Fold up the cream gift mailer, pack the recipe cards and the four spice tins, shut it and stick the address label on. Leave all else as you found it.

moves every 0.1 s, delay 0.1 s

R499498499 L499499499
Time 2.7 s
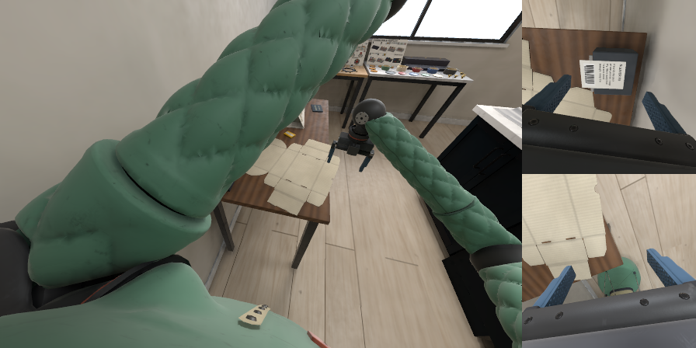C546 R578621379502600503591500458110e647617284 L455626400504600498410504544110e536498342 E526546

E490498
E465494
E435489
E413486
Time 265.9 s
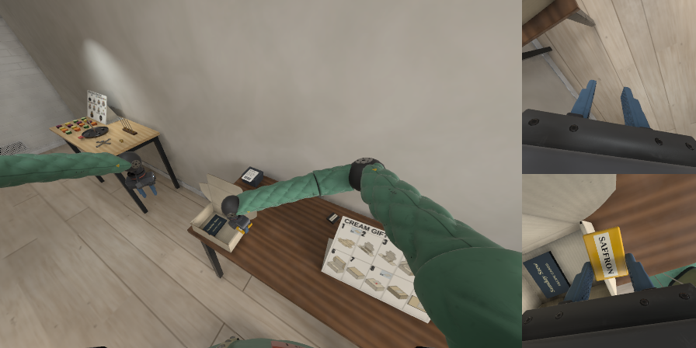C542 R468697373513598516581499441049e582600360 L359673406503600502406504467039e321554298 E500541

R454500528501494500500
R457501527501495500500
R456500527501495501500
R456503526501495501500
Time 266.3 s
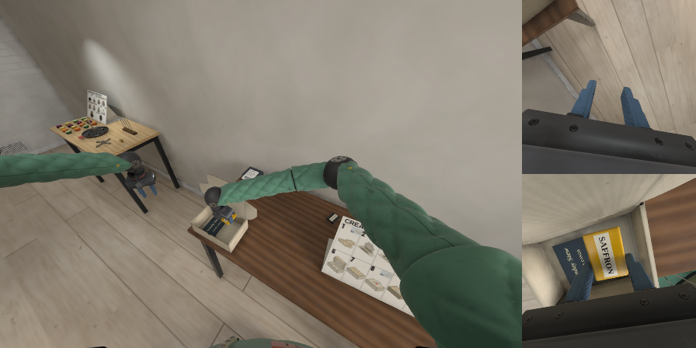C542 R448698385512598518585499448049e562600362 L359673406503600502406504467039e321554298 E500541

R462516523500496501500
R474532519500497500500
R488544513501498500500
R497548507
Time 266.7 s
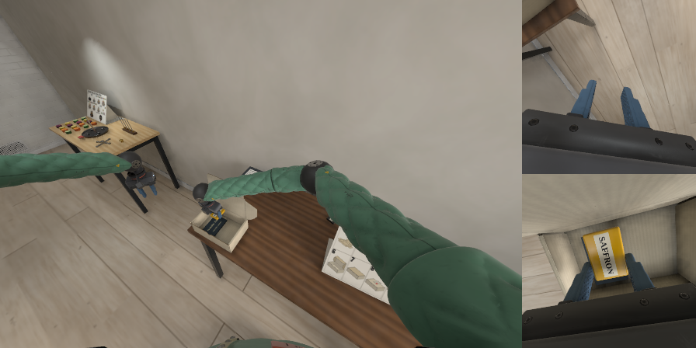C542 R433708395511598518588499453049e546607358 L359673406503600502406504467039e321554298 E500541

R502540503
R503526501
R503511500
R502503499
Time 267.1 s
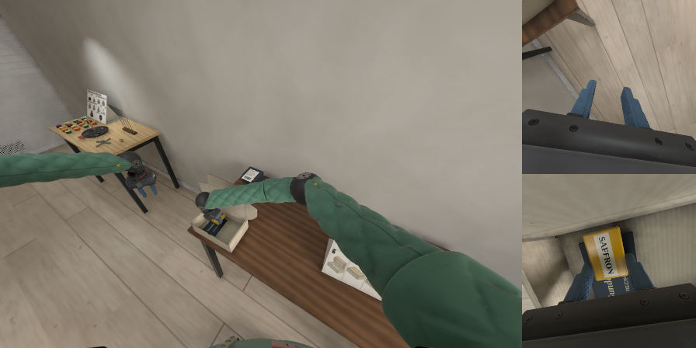C542 R433723397511598518588499453049e542614354 L359673406503600502406504467039e321554298 E500541

hold
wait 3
R501499499500500500517
hold
hold
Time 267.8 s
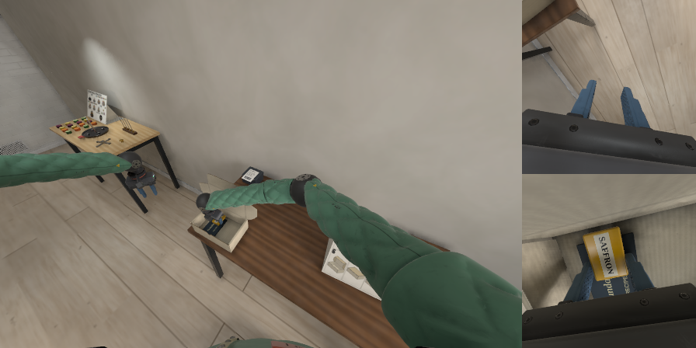C542 R433723397510598519588500453049e542614355 L359673406503600502406504467039e321554298 E500541

hold
hold
hold
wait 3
R500485498
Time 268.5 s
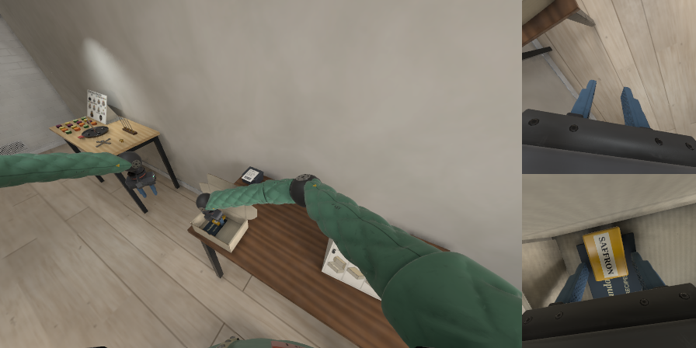C542 R433724397510598519588499453066e542614354 L359673406503600502406504467039e321554298 E500541

R500470497500500500505
R501458496
R504452492
R513454486500501500500
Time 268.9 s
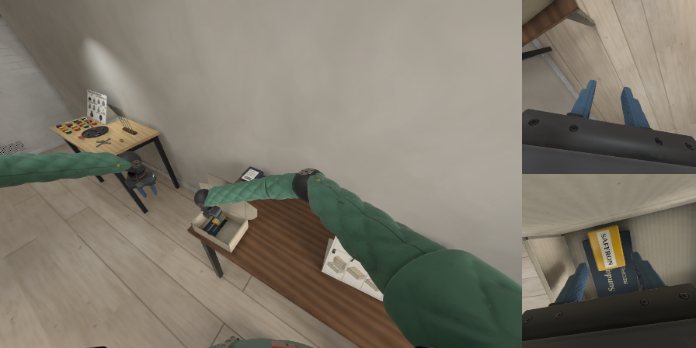C542 R433710396510598519588500453066e547605359 L359673406503600502406504467039e321554298 E500541

R524463480499502500507
R535477475499502501500
R543488472499503501509
R547496471498504501500
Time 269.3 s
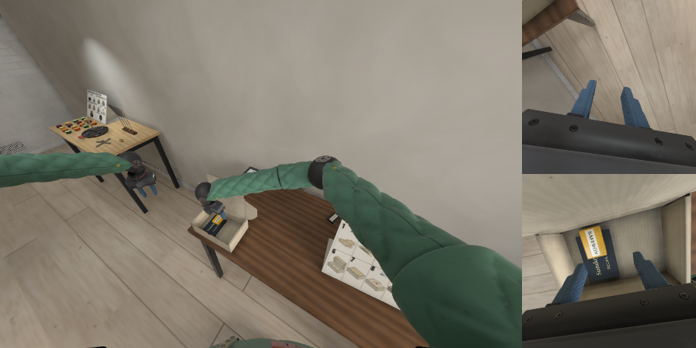C542 R444697387510598518587500451075e565599362 L359673406503600502406504467039e321554298 E500541

R546497472498504500500
R547498471498503500500
R547498470498503500504
R547499471498504501500
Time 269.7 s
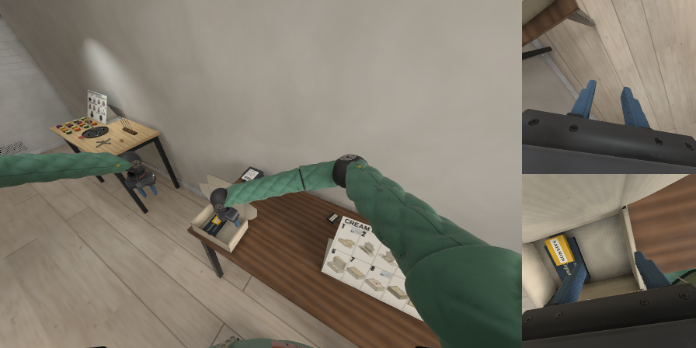C542 R463696375509598516585500447079e584598360 L359673406503600502406504467039e321554298 E500541

R546498472498504501500
R548498472498504500500
R548497474499503500503
R550497479498503501500
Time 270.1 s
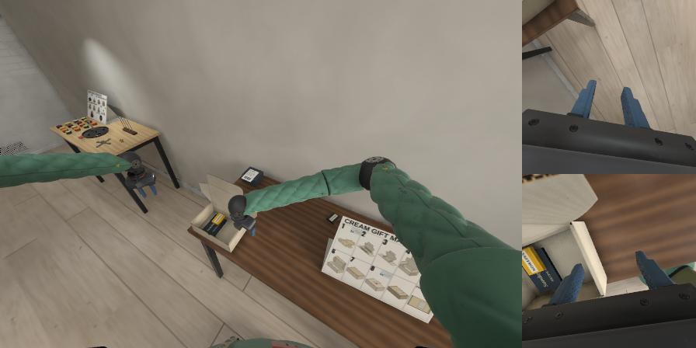C542 R482695364509599513581500442082e604597355 L359673406503600502406504467039e321554298 E500541

R552496486498504501500
R552496499498504501500
R550497510498503501500
R551496515498503502500
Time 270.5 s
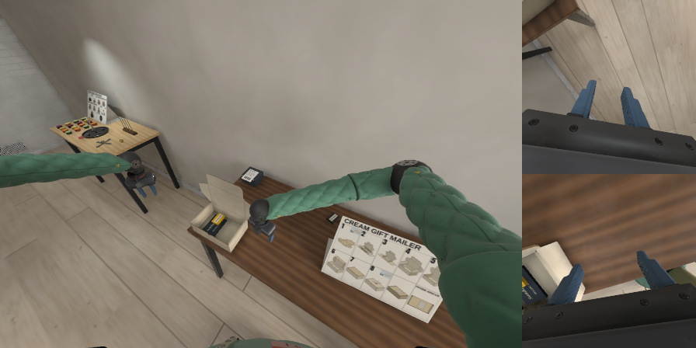C542 R504694362508599510578500438082e625594347 L358673406503600502406504467039e320554299 E500541

R549495515498503502500
R550494516498503501500
R552494517498503501500e533484480
R550494515498503502500
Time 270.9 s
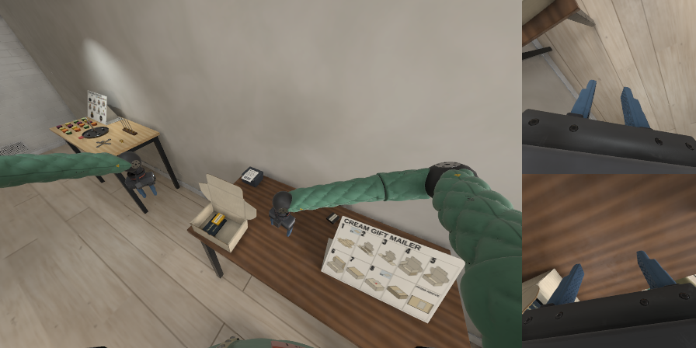C542 R525692369506600507576500435082e642588337 L358673406503600502406504467039e320554299 E500541

R551494515498503502500
R550497515498503501500
R549498517498503501500
R549503520499503501500
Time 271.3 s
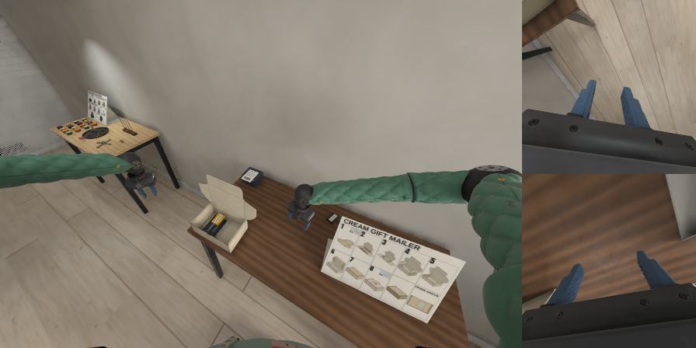C542 R546691376504600504573500431082e655583326 L358673407503600502406504467039e320555299 E500541

R547507521500503501500e513496488
R546510522500503500500e509497491
R546510523500502500500e506500493
R548510523500502500500
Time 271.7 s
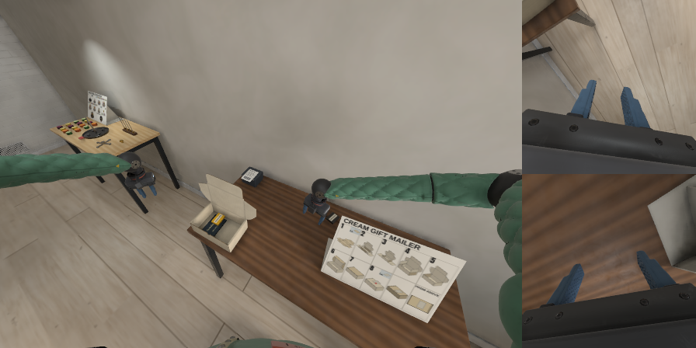C542 R566695386503600502570500428082e662581319 L357673407503600502406504467039e319555299 E500541

R550511523500503500500
R548510523501503500500
R545510522501503500500
R534507518
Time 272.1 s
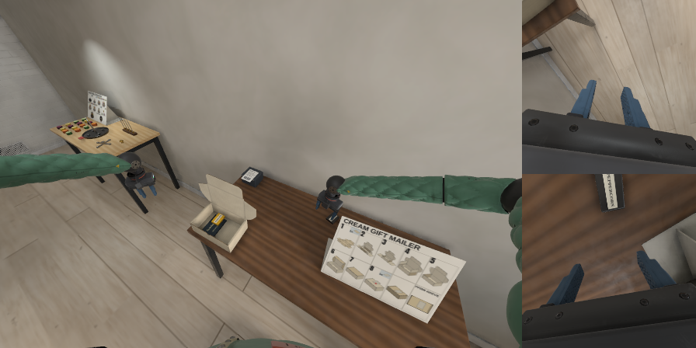C542 R586700396502600502567500426082e665582315 L357673407503600502406504467039e319555299 E500541

R522504512500501499500
R510501505
hold
hold
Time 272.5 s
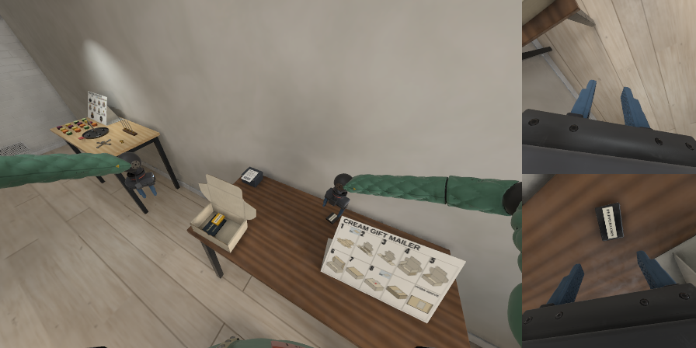C542 R594702401503600502566499425082e665582314 L357673407503600502406504467039e319555299 E500541

hold
R505509499500501500503e493505508
R510519501500501500497e491510509
R514528503e489516509
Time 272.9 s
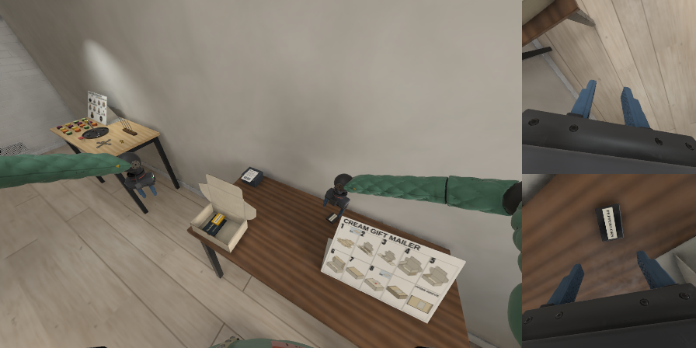C542 R595704401503600502565499424083e665583315 L357673407503600502406504467039e319555299 E500541

R516534505501501501500e487519509
R513538503501501500494
R509538501
R504530499500500500500
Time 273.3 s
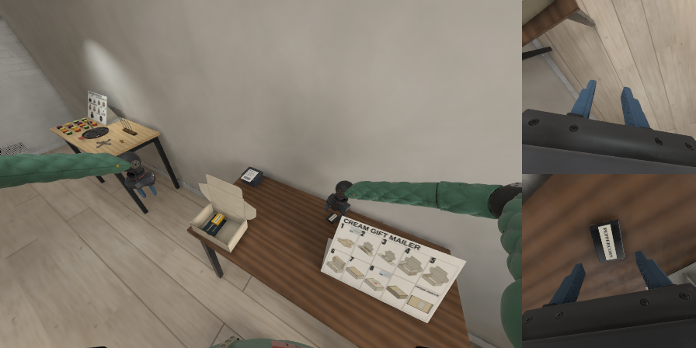C542 R601720403503600502564500423078e660591317 L357673407503600502406504467039e319555299 E500541

R501518499
R501507500
R501502498
hold
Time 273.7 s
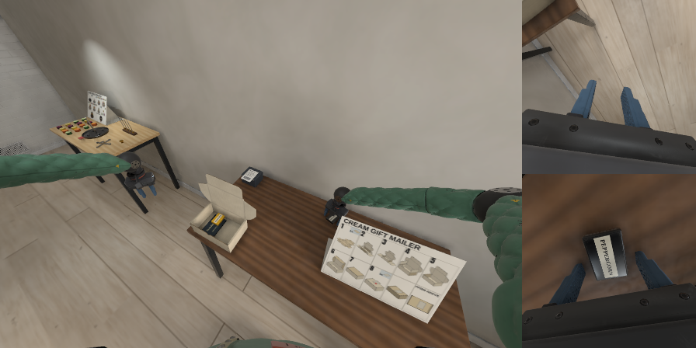C542 R601727403503600502564500423078e659594318 L357673406503600502406504467039e319555298 E500541

hold
R500499499500500500494
hold
R500499499500500500494
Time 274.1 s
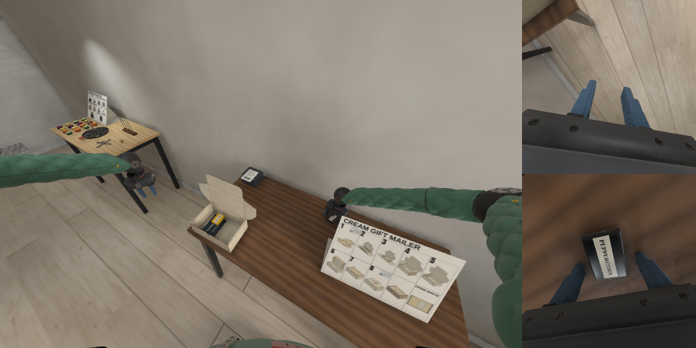C542 R601727403503600502564500424072e659594318 L357673407503600502406504467039e319555299 E500541

R501499499
R501499499500500500494
hold
R501498499500500500494
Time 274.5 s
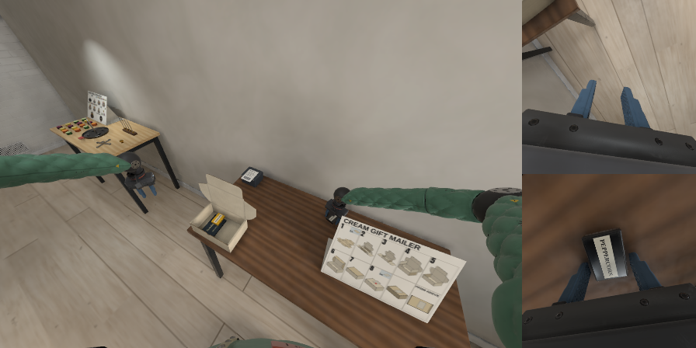C542 R601727403503600502564500423060e659594318 L357673406503600502406504467039e319555298 E500541

hold
R501499499501500500494
hold
R500499499500500500494
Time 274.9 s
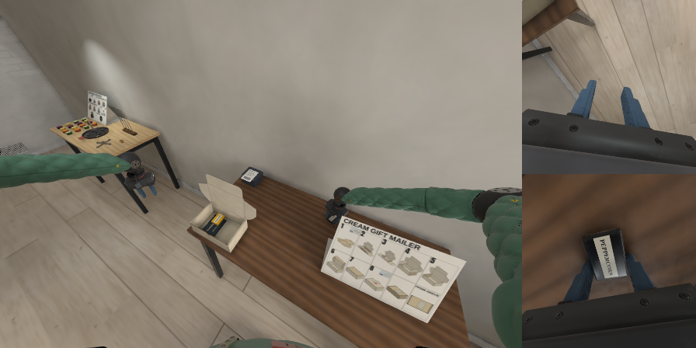C542 R601727403503600503564500423050e659594318 L357673406503600502406504467039e319555299 E500541

hold
hold
hold
R501485498
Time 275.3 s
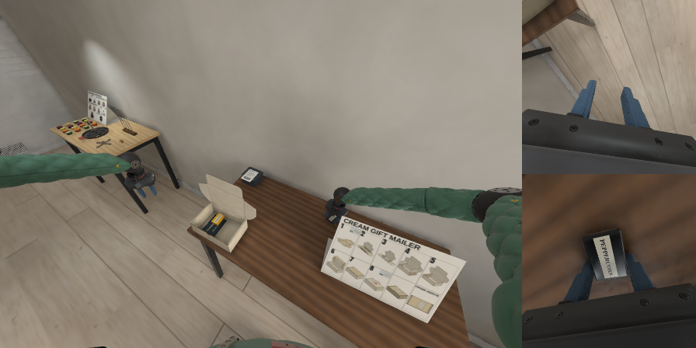C542 R601727404503600503564500423049e659594318 L357673407503600502406504467039e319555299 E500541

R500470498
R494457498
R486451496e505480502
R474452494e500481506
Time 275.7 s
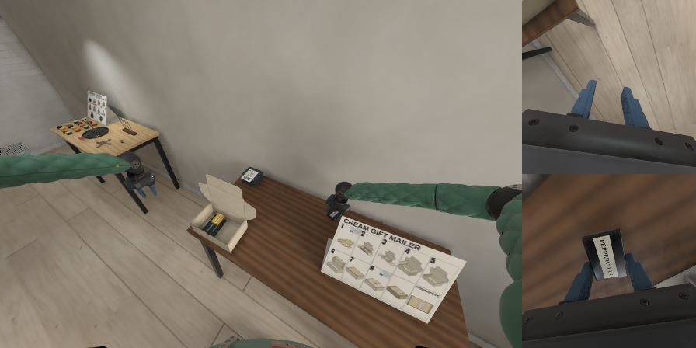C542 R598711403503600503564500423049e663586316 L357672406503600502406504467039e319555298 E500541

R464459493e494487511
R457467488499499500500e491492513
R457476482500498500500e491497512
R456482476500497501500e490499512
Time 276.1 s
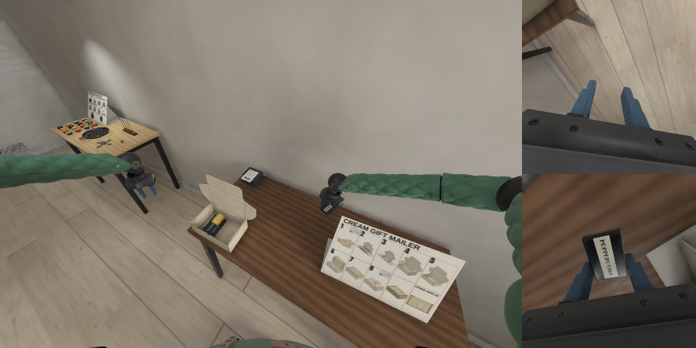C542 R581697398503600503565500424049e663581318 L357673407503600502406504467039e319555299 E500541

R457487473500497501500
R457490472500497500500
R456492471500496500500
R455493471499496500500
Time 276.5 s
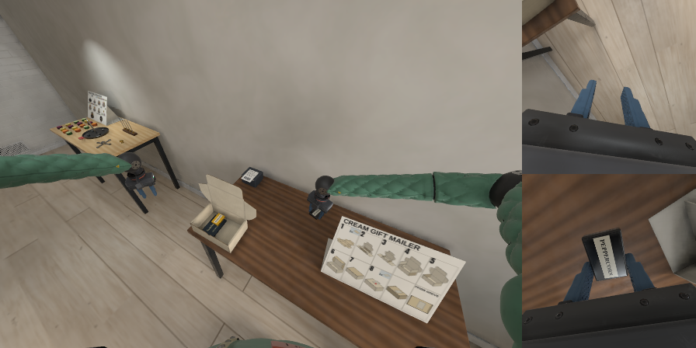C542 R562693386503600503569500428049e659582322 L357673407503600502406504467039e319555299 E500541

R454493472499496500500e479506521
R453495474500496500500e476506524
R451496475500496501500e472509525
R452499476500496500500e469512525
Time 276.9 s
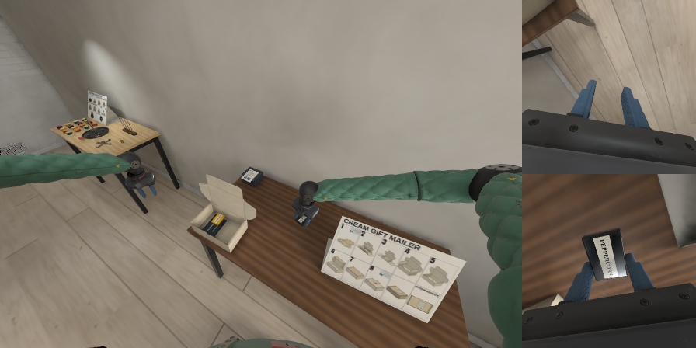C542 R541690375503600503573500432049e651583330 L358673407503600502406504467039e320555299 E500541

R451501476500495500500e466513525
R450503476500495501500e463515525
R452503477500495501500
R451503476500495500500
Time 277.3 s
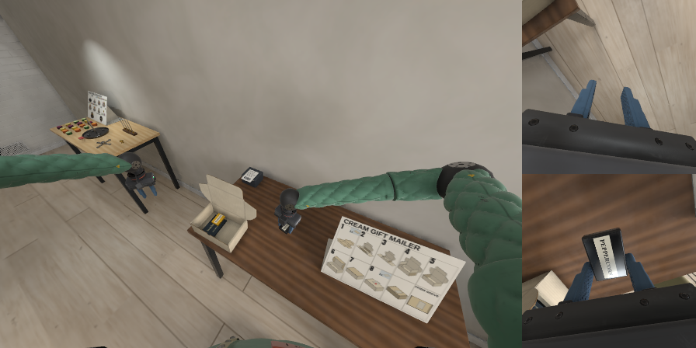C542 R520692365502600503578500438049e638589340 L358674406503600502406504467039e320555299 E500541

R451503477500495500500
R449503482500495500500
R450503490500495500500e451513523
R448503502500495501500e447510523
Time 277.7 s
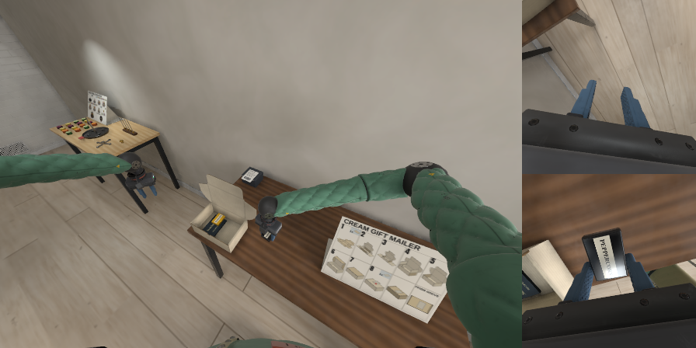C542 R498694358503600503583499444049e619596349 L358673407503600502406504467039e320555299 E500541

R451502513500496501500
R455502522500497501500
R457502526501497500500
R456502527501496500500
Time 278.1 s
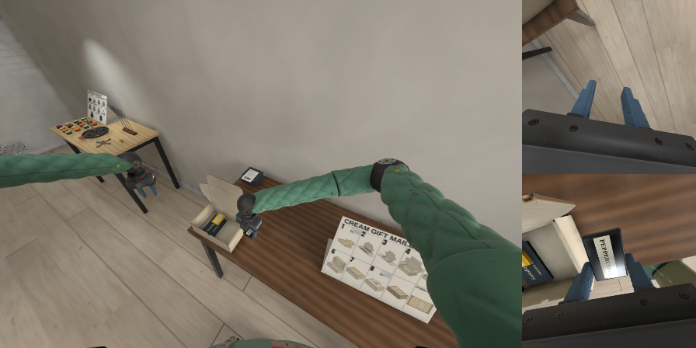C542 R478696366502600503585499448049e600598356 L359673406503600502406504467039e321555299 E500541

R455503527501496501500
R457506527501497501500
R461511525501497500500
R471526521
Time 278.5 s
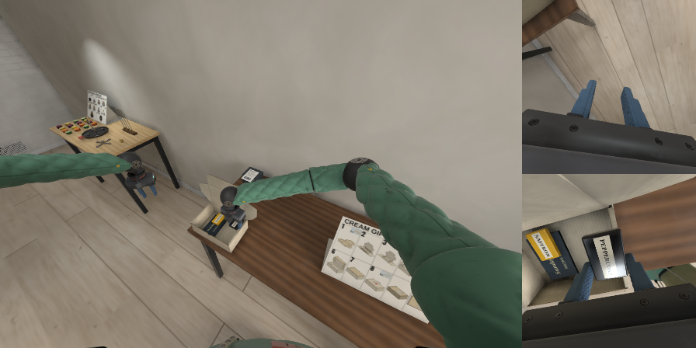C542 R459699378502600503588499453049e580601360 L359673406503600502406504467039e321554298 E500541

R484541515
R496550509
R501549504
R503539500
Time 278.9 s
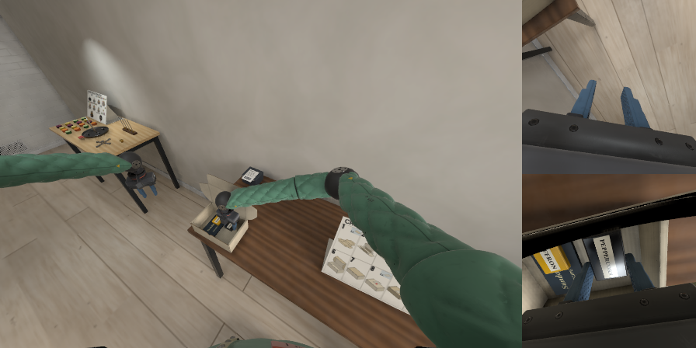C542 R454719383502600503588500453049e571612357 L359673406503600502406504467039e321554298 E500541

R502526499
R501512499
hold
hold
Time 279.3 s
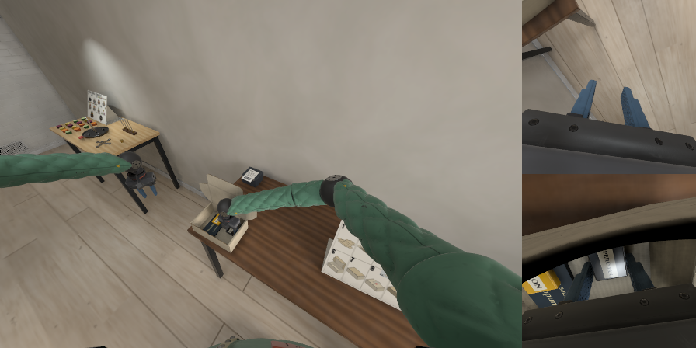C542 R454726383502600504588500453049e569616355 L359673406503600502406504467039e321554298 E500541

hold
hold
hold
R501499499500500500515
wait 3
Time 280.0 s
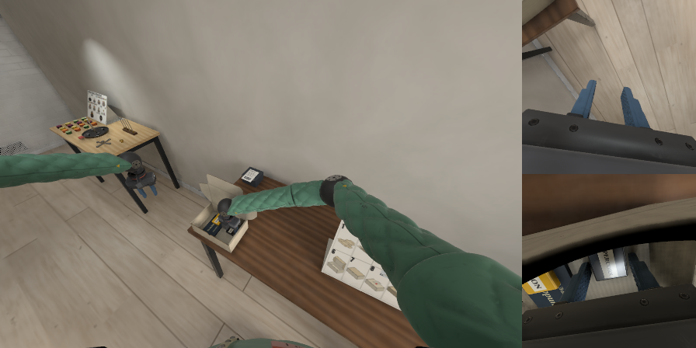C542 R454727383502600504588500453064e569616355 L359673406503600502406504467039e321554299 E500541

hold
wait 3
R501484499
R501469498500500500505
R500456497
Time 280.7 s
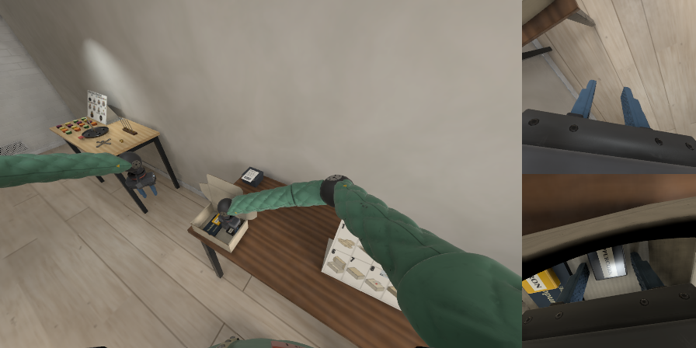C542 R455723383502600504588500453064e571613356 L359673406503600502406504467039e321554298 E500541

R502449494500500500506
R508449488
R517455480499501500503
R531470475499502500500
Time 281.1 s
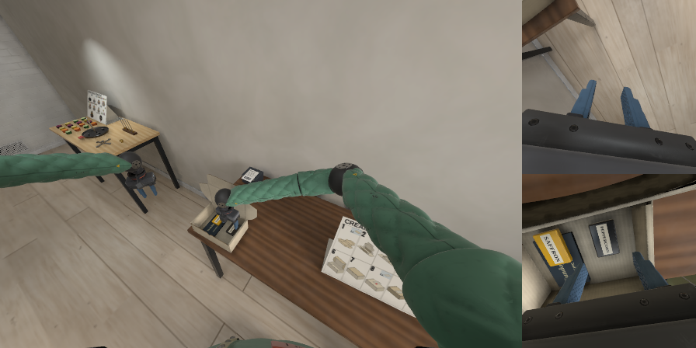C542 R456702379502600504588500453073e579602360 L359673406503600502406504467039e321554298 E500541

R542484473500503500500
R547494472500503500500
R548496471499503500505
R548496471499504500500
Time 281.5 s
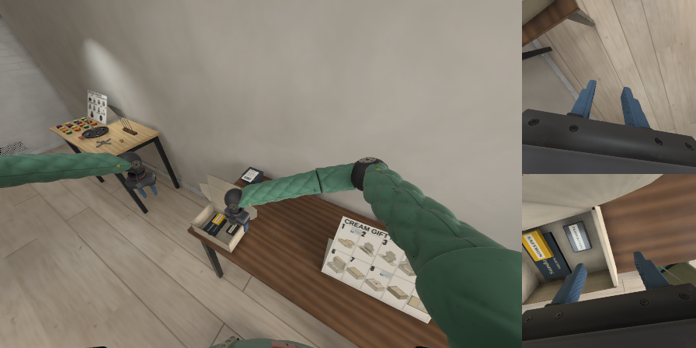C542 R473696368502600504586501449078e599599357 L359673406503600502406504467039e321554299 E500541

R548496472499504499500e540495488
R549496477500504499500e540493487
R550494485500504500500e542492484
R552493500500504500500
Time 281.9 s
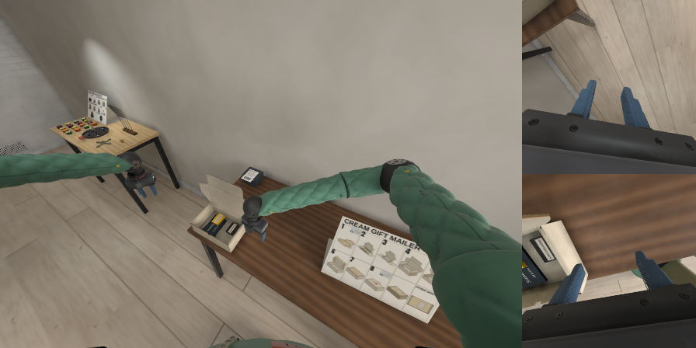C542 R494694358502600504583500444078e619595350 L358673406503600502406504467039e320555299 E500541

R553492513499505500505
R551492519499506500500
R550492522500506499500
R549493523500506499497
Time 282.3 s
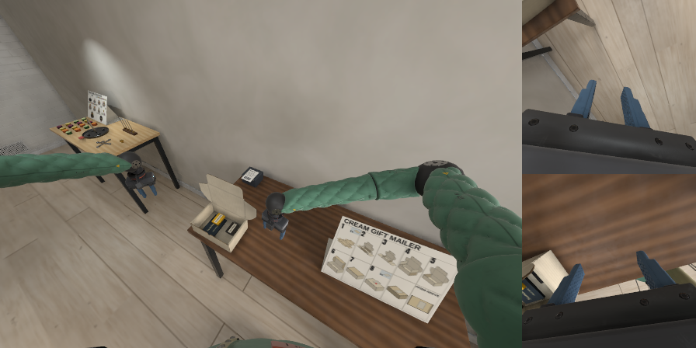C542 R516691364502600503578500438083e637589341 L358673407503600502406504467039e320555299 E500541

R548493523500506500500e527486484
R549492524500506500500e526485483
R548491523500506500500e523488483
R548493524500506500500e521490484
